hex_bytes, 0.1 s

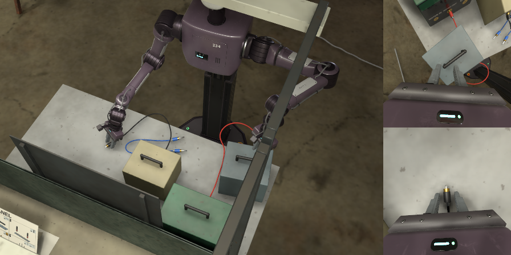R -415 2027 1177, -30 93 -23, -61 0 80, 36. L 295 1703 953, -18 98 -11, -56 -1 83, 32. Base. Camera 2046, 0 85 53, 100 0 0

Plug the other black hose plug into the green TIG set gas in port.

7FB804810800800800AD2800800800800800800B68800800800
